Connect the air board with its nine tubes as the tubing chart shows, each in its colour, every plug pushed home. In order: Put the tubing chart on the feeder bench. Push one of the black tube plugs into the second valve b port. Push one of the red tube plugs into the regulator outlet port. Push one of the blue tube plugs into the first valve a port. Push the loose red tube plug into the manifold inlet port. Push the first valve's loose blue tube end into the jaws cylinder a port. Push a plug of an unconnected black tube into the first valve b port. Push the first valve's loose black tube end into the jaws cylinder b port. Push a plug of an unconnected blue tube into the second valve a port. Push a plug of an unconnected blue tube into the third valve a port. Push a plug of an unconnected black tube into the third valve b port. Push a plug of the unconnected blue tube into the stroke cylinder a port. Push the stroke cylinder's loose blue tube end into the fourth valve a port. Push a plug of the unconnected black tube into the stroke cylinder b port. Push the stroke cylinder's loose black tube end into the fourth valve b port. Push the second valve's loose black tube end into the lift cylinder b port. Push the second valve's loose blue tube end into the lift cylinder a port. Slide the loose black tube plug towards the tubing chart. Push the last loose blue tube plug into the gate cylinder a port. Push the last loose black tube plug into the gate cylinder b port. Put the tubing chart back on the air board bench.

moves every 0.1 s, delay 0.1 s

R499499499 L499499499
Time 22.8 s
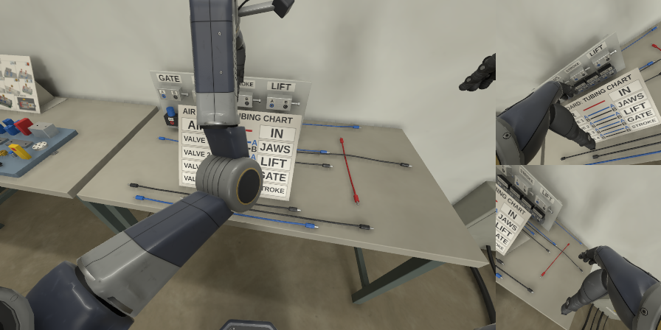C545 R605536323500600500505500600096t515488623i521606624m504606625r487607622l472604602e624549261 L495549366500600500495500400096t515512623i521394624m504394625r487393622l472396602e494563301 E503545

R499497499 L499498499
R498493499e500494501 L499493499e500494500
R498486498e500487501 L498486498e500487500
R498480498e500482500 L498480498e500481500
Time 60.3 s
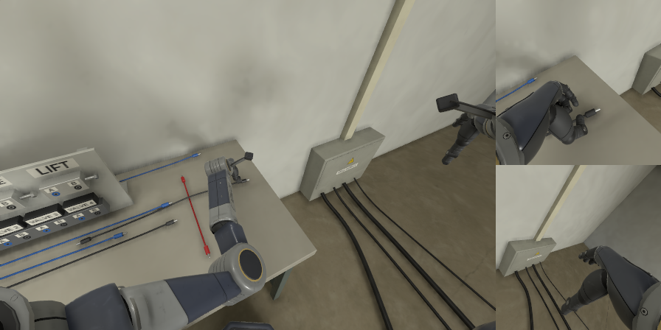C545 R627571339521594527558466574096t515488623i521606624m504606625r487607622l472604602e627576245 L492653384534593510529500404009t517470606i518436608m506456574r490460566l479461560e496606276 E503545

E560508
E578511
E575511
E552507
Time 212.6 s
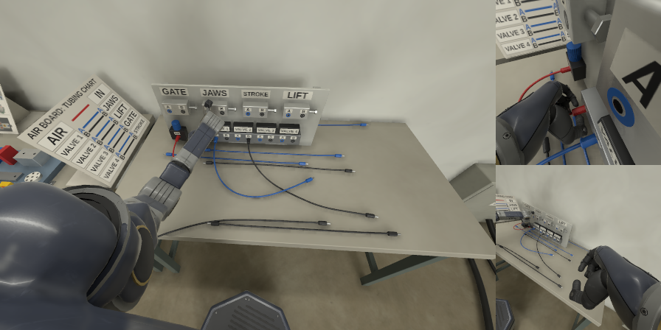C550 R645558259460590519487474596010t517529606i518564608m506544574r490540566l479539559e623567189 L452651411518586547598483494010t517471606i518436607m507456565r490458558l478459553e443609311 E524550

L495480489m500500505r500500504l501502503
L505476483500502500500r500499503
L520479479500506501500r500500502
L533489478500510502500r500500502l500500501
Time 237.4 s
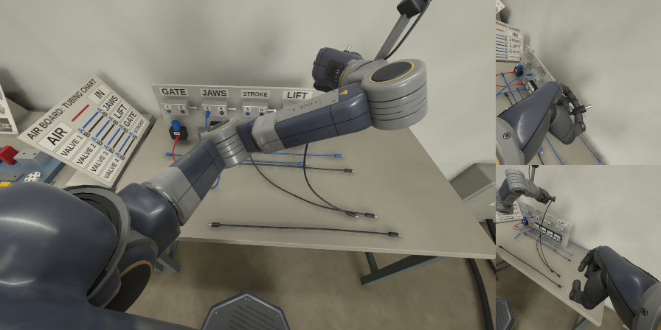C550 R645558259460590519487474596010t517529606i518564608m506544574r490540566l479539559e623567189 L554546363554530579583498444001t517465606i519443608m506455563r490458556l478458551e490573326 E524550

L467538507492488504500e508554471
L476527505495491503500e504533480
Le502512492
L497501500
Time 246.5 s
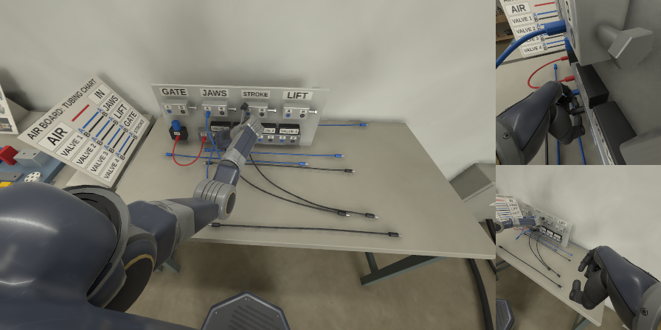C550 R645558258460590519487474596010t517529606i518564608m506544574r490540566l479539559e623567189 L477651410500588548600500500009t514470606i518438608m506455564r490458557l478459551e480608310 E524550

Lm500500506r500501505l500501504
Lm500500504l500500503
L499491496t501499500r500500504l500500502
L500479492m500500502
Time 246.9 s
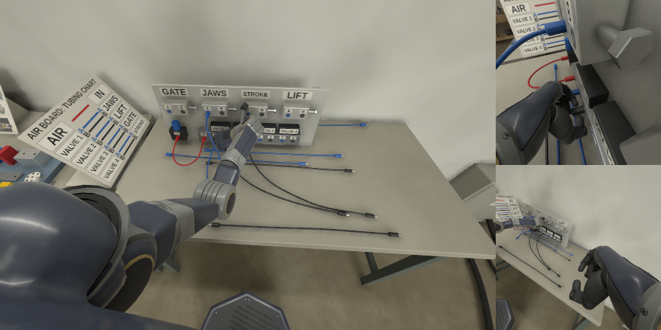C550 R645558258460590519487474596010t517529606i518564608m506544574r490540566l479539559e623567189 L477651410500588548600500500010t517471606i518435608m506457572r490459563l478460557e480608310 E524550

L507476484500504500500r500500502l501500502
L516479475500509500500r500500502
L524489471500513500500l501500501
L531498473499516501500l500501501
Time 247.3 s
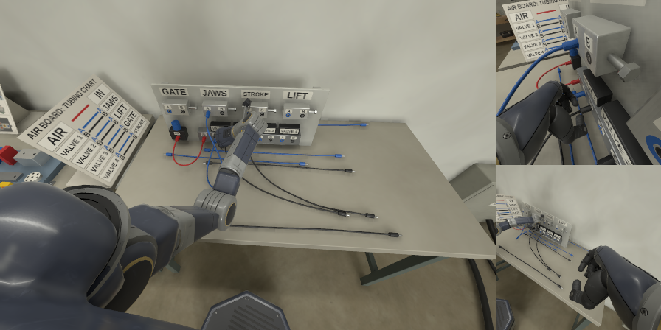C550 R645558258460590519487474596010t517529606i518564608m506544574r490540566l479539559e623567189 L481642403503588548600500493009t517470606i518435608m506457574r490460565l479460559e480613304 E524550

L533503475499518502500
L533504476499518501500
L532504475499518501500
L532504475499518501500
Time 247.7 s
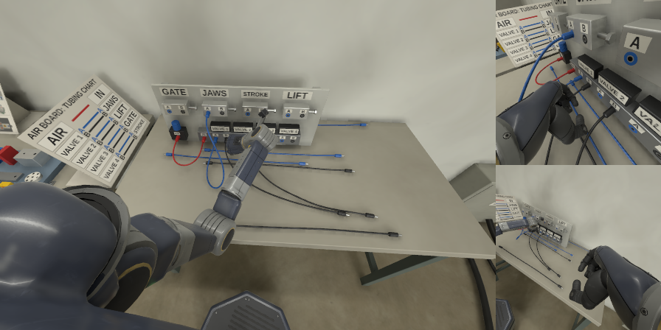C550 R645558259460590519487474596010t517529606i518564608m506544574r490540566l479539559e623567189 L496642391514588545595502467009t517470606i518435608m506457574r490460566l478461560e479621293 E524550

L533504474499518500500
L533503473499518500500
L533503473499518501500
L533503474499518501500
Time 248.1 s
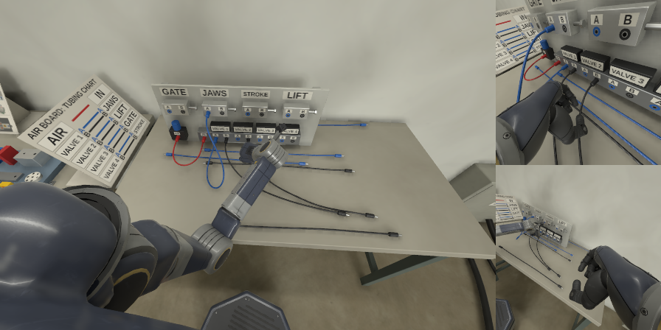C550 R645558259460590519487474596010t517529606i518564608m506544574r490540566l479539559e623567189 L512644379524589538582502442009t517470606i518435608m506457574r490460566l478461560e477625284 E524550

L534504474499518501500
L535504473499518501500
L535503473499518500500
L536503473499518500500
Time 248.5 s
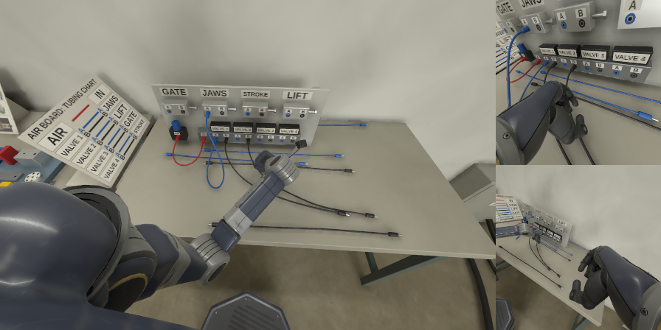C550 R645558259460590519487474596010t517529606i518564608m506544574r490540566l479539559e623567189 L528646367532590529562503422009t517470606i518435608m506457574r490460566l478461560e475627279 E524550

L534503475500518501500
L532502476500518501500
L532502476499518501500
L534503476499518501500
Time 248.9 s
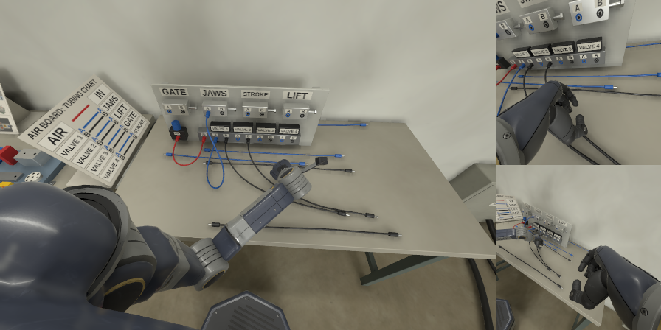C550 R645558259460590519487474596010t517529606i518564608m506544574r490540566l479539559e623567190 L544647356537591519538503408009t517470606i518435608m506457574r490460566l478461560e475628277 E524550

L534503475499518500500
L535502475499518500500
L534502475499518501500
L534502474499518501500
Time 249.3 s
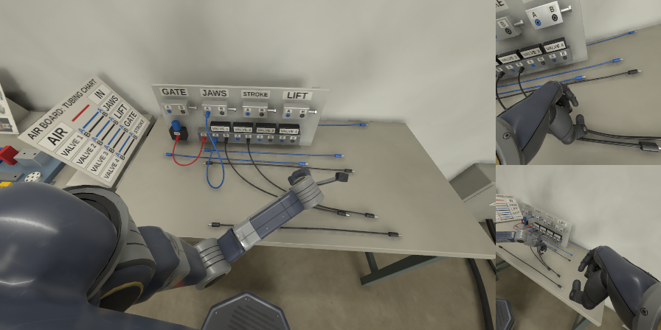C550 R645558259460590519487474596010t517529606i518564608m506544574r490540566l479539559e623567190 L560649344539592507511502401009t517470606i518435608m506457574r490460566l478461560e477627278 E524550

L534503475499518501500
L534503476499517500500
L528502480499514500500
L521502484500511500500
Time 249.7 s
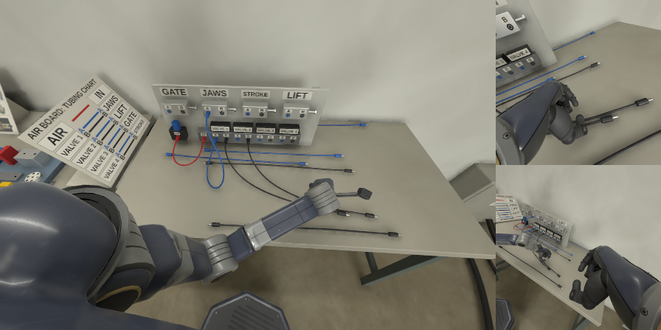C550 R645558259460590519487474596010t517529606i518564608m506544574r490540566l479539559e623567190 L576650333538592495484501401009t517470606i518435608m506457574r490460566l478461560e482625280 E524550

L512500491500507500500
hold
hold
hold
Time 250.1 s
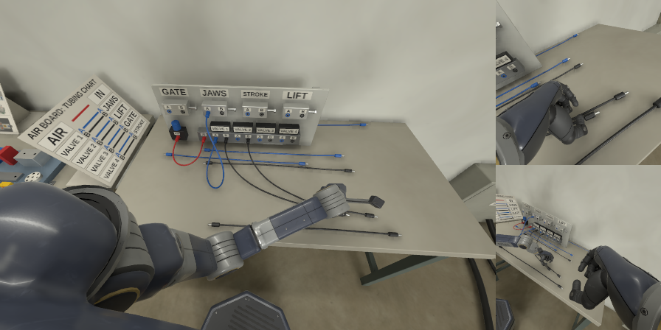C550 R645558259460590519487474596010t517529606i518564608m506544574r490540566l479539559e623567190 L583651328536593490473500404009t517470606i518435608m506457574r490460566l478461560e484624281 E524550

hold
hold
L505510496t500499500i500501500
L510520494500499500500t501495498i501505498m500500498r500500498l501499498
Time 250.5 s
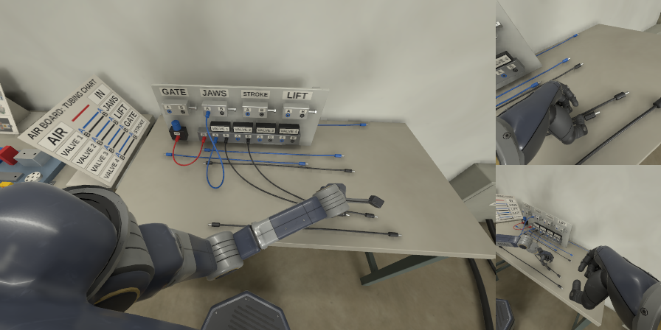C550 R645558259460590519487474596010t517529606i518564608m506544574r490540566l479539559e623567190 L583652328536593490473500404009t517470606i518435608m506457574r490460566l478461560e484624281 E524550

L508521495t500497499i500503499m500499500r500500499l500500499
L503516497500499499500t500493498i501506498m500500498r500500497l500499498
L500513498t500502501i500498501m500500501r500500501l500500501
L498510499
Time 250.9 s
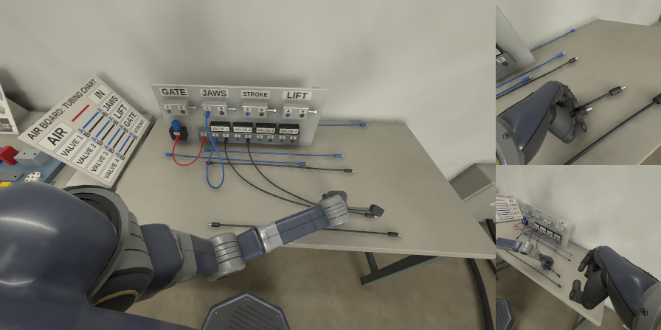C550 R645558259460590519487474596010t517529606i518564608m506544574r490540566l479539559e623567190 L586660326537593490474500403002t518465605i518440606m507456573r490460564l478461558e485624280 E524550

L497507496t500504502
L497503494
L497500491
L497500491
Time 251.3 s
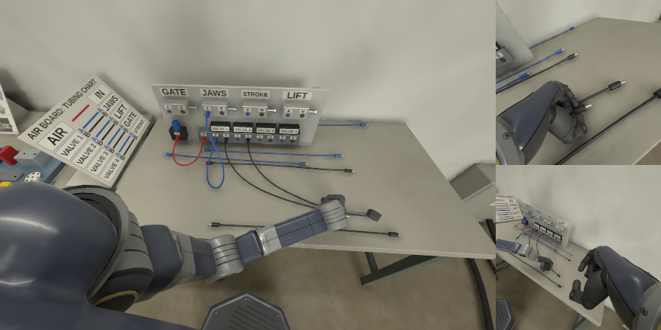C550 R645558259460590519487474596010t517529606i518564608m506544574r490540566l479539559e623567189 L586663325537592490474500403007t518469607i518437607m507457574r490460566l479461559e485624279 E524550

L498504494
L499505499
L499503500
hold
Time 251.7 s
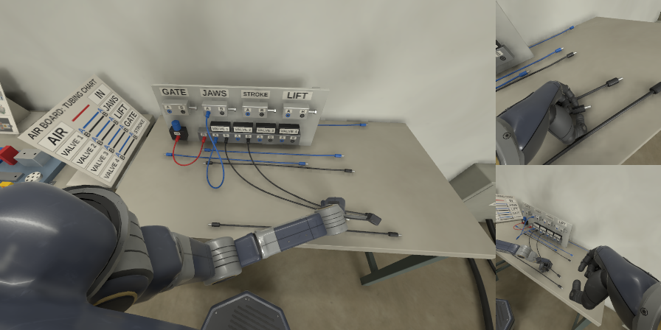C550 R645558259460590519487474596010t517529606i518564608m506544574r490540566l479539559e623567190 L585664323537592491474501403007t518469607i518437607m507457574r490460566l479461559e484625278 E524550

Li499500501
hold
Lt500496500i500503501
Lt500495500i501504501
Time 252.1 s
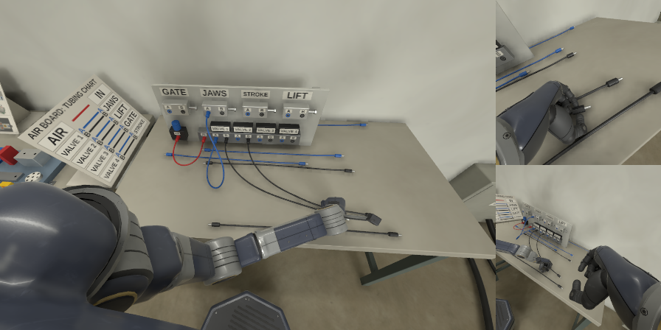C550 R645558259460590519487474596010t517529606i518564608m506544574r490540566l479539559e623567190 L586664323537592491474501403007t518469607i518437607m507457574r490460566l479461559e484625278 E524550

Li501505500
L498503499t500501500i500503500
Lt500494496i501508496m500500499r500500499l500500499
Lt502485490i503516490m500500497r500500497l500500497
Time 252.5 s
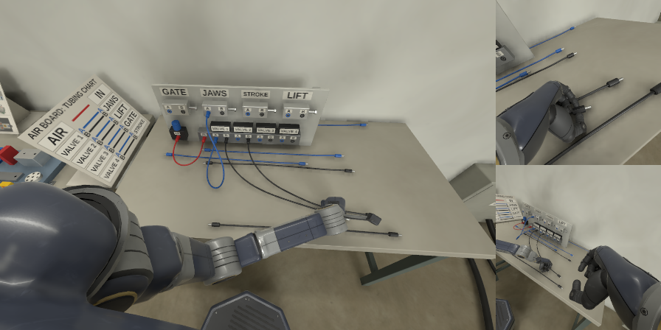C550 R645558259460590519487474596010t517529606i518564608m506544574r490540566l479539559e623567190 L586664323537592491474501403004t518466607i518439608m507457574r490460566l479461559e484625278 E524550

Lt503478486i505521486l501500497
Lm500500497r500500497
Lm500500497r500500497l501499498
Lm500500497l500500498
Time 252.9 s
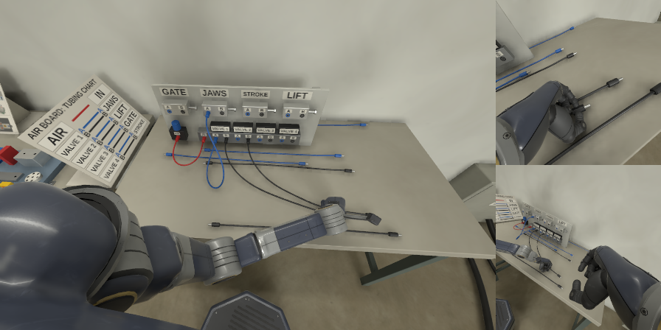C550 R645558259460590519487474596010t517529606i518564608m506544574r490540566l479539559e623567190 L586664323537592491474501403000t519464605i518441607m507457570r491460563l479461556e484625278 E524550

Lm500500497r500500497l500500498
Lt502480487m500500497r500500497l500500498
L498501499
L497493500498500497500i505521487m500500497r499499497l500499498
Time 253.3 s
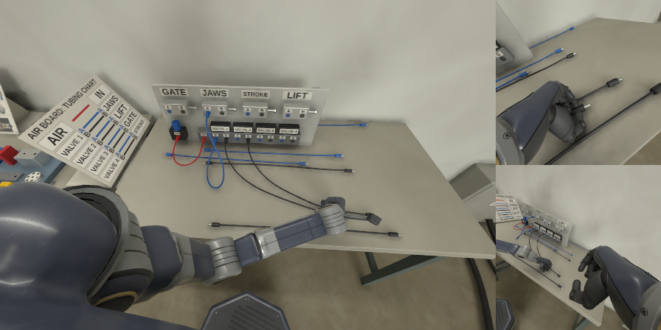C550 R645558259460590519487474596010t517529606i518564608m506544574r490540566l479539559e623567190 L586664323537592491474501403000t519464606i518441607m507457567r491460559l479460554e484625278 E524550

L494483503497498493500
L487471511498494493500
L479464518499491495500t502479486m500499498r500499499l500499499
L475460522500489496500
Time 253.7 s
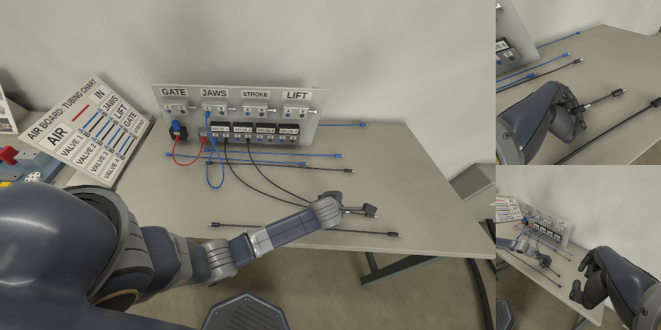C550 R645558259460590519487474596010t517529606i518564608m506544574r490540566l479539559e623567190 L582655326545589491480500402000t519464606i518441608m507456564r490459557l478459552e481626277 E524550

L473459525500487497500
L473459526500487497500i505521486m500499500r500499499
L474460526500487497500
L472461525500486497500
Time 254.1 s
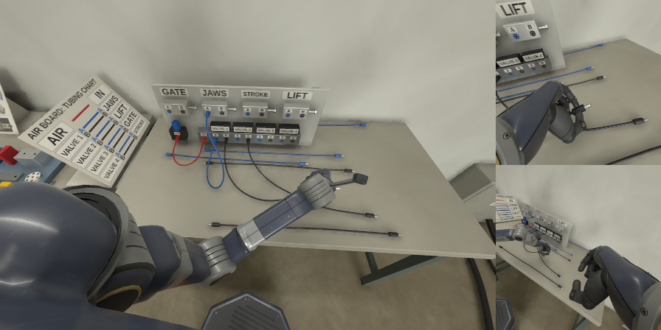C550 R645558259460590519487474596010t517529606i518564608m506544574r490540566l479539559e623567190 L571637338551586500499501400001t519464606i518441608m507455563r490458556l478458551e480627278 E524550

L470462525500486498500
L468466524500485498500e505494513
L465470525500483498500
L463475525499483499500
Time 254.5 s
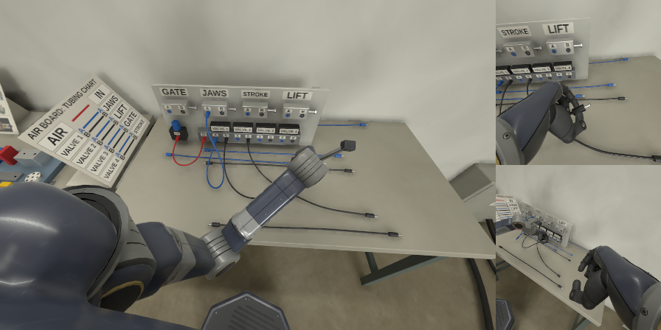C550 R645558259460590519487474596010t517529606i518564608m506544574r490540566l479539559e623567190 L557621350553584512522500403001t519464606i518441608m507455563r490458556l478458551e482625282 E524550

L461479524499482500500
L459486523499481501500
L458491521499482501500
L457496520498482501500
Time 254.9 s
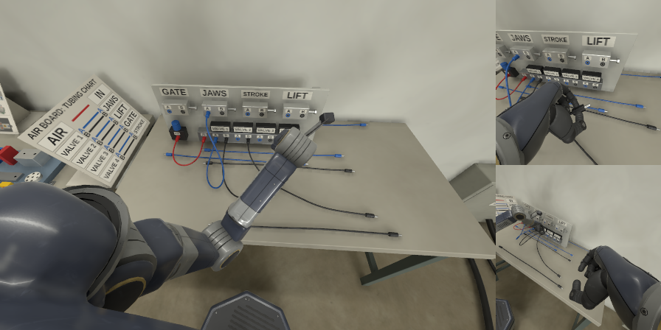C550 R645558259460590519487474596010t517529606i518564608m506544574r490540566l479539559e623567189 L542613360549584524546499411001t519464606i518441608m507455563r490458556l478458551e483622286 E524550

L457498519498481501500
L458499519498481502500
L458500519498482502500
L458500519498482502500
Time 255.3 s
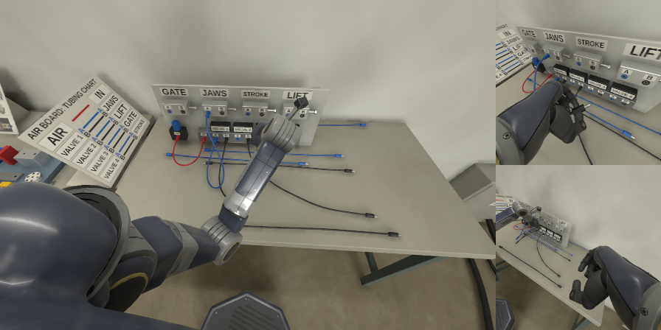C550 R645558259460590519487474596010t517529606i518564608m506544574r490540566l479539559e623567189 L521612370537586535572497430001t519464606i518441608m507455563r490458556l478458551e483621289 E524550

L459500520498482502500
L459500520498482502500
L459500520498481502500
L459501520498481502500
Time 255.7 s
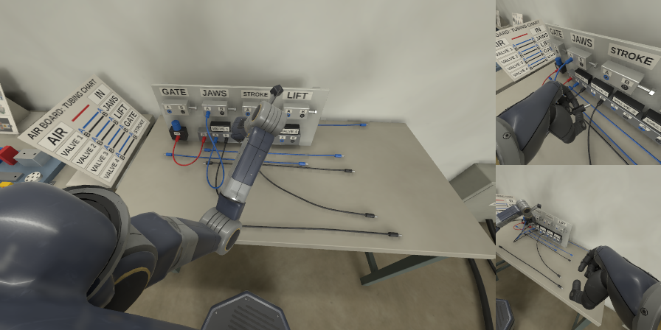C550 R645558259460590519487474596010t517529606i518564608m506544574r490540566l479539559e623567189 L502613380524588540588497453001t519464606i518441608m507455563r490458556l478458551e483619294 E524550

L459501520498482502500
L459501521498482502500
L459502521499482501500
L466504523499485501500
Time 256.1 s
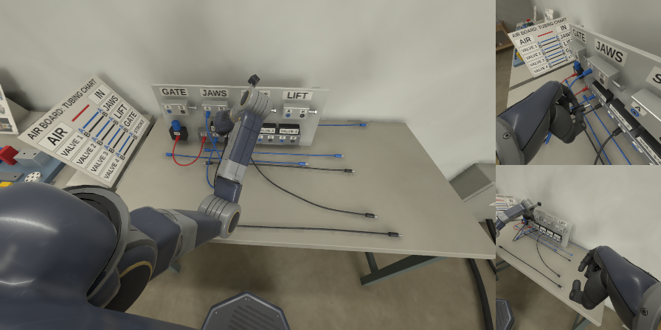C550 R645558259460590519487474596010t517529606i518564608m506544574r490540566l479539559e623567189 L484613389510590542598499480001t519464606i518441608m507455563r490458556l478458551e483614302 E524550

L476506525499489501500
L488507525500494501500
L497508521
L500505511
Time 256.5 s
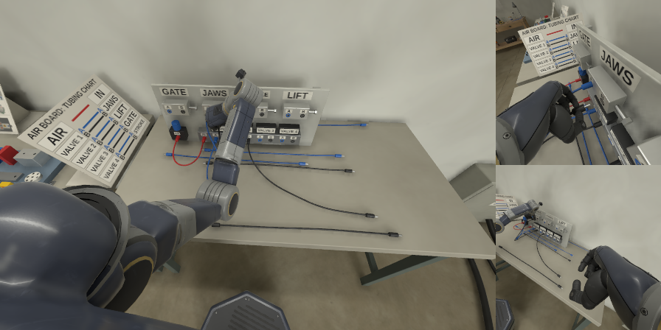C550 R645558259460590519487474596010t517529606i518564608m506544574r490540566l479539559e623567189 L475617400503591542600500494001t519464606i518441608m507455563r490458556l478458551e482608310 E524550

L499501503
hold
hold
hold
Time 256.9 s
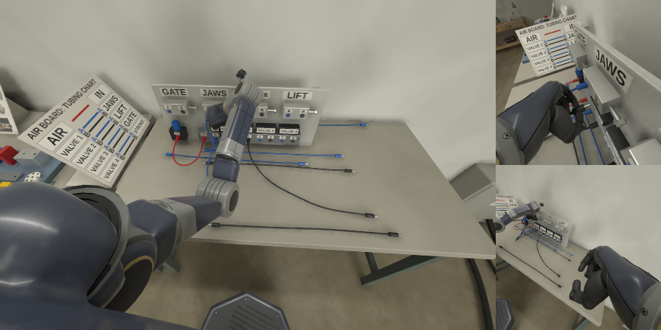C550 R645558258460590519487474596010t517529606i518564608m506544574r490540566l479539559e623567189 L475617402503590543600500494001t519464606i518441608m507455563r490458556l478458551e482606311 E524550

L499500504
L499500508
L499500507
L499500504
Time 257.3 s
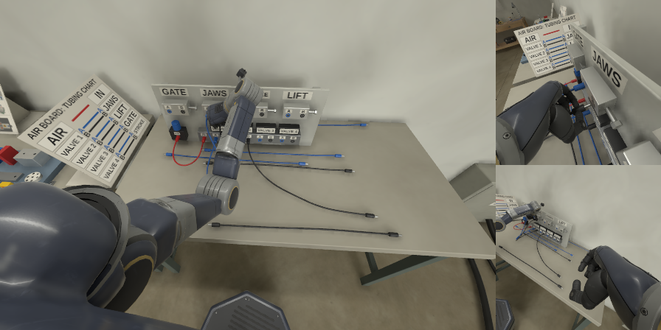C550 R645558259460590519487474596010t517529606i518564608m506544574r490540566l479539559e623567189 L476618405503591542600500494001t519464606i518441608m507455563r490458556l478458551e482605312 E524550

L499499502
L499499502
L499499502
L499499502
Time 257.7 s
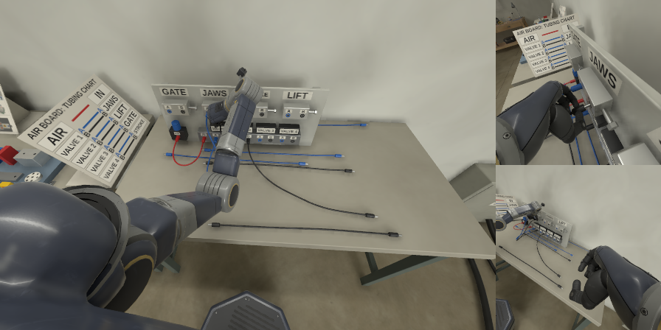C550 R645558258460590519487474596010t517529606i518564608m506544574r490540566l479539559e623567189 L476618406503590542600500494001t519464606i518441608m507455563r490458556l478458551e482604313 E524550

L499498503
L499496503
L500496503
L500496503
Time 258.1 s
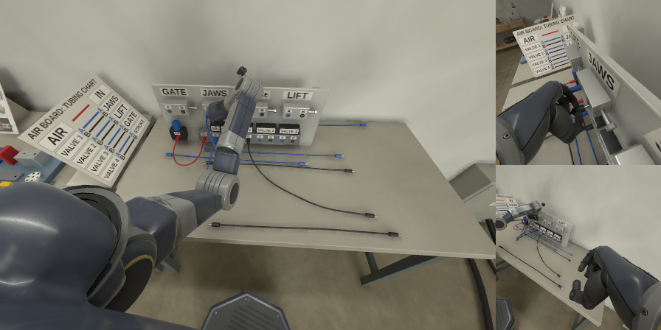C550 R645558259460590519487474596010t517529606i518564608m506544574r490540566l479539559e623567189 L476617407503591542600500494001t518464606i518441608m507455563r490458556l478458551e483603314 E524550

hold
hold
L500497501
hold
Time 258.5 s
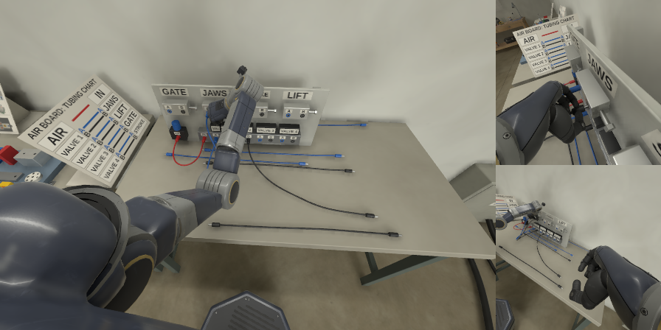C550 R645558259460590519487474596010t517529606i518564608m506544574r490540566l479539559e623567189 L476617407503591542600500494001t517463606i518441608m507455563r490458556l478458551e483602315 E524550

hold
L500496501
L500495501500500500500
L500495502
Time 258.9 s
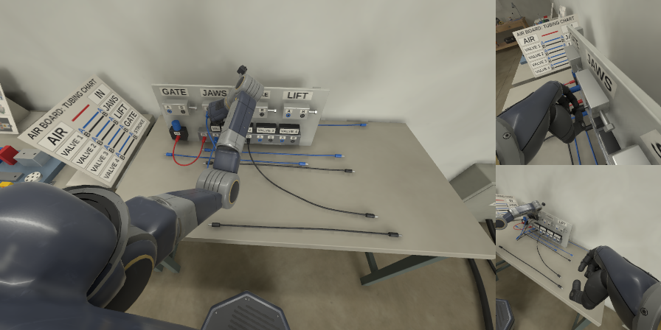C550 R645558259460590519487474596010t517529606i518564608m506544574r490540566l479539559e623567189 L476617407503591542600500494001t518463606i518441608m507455563r490458556l478458551e483602315 E524550

L500497503
L500497506
L500497508
L500496508
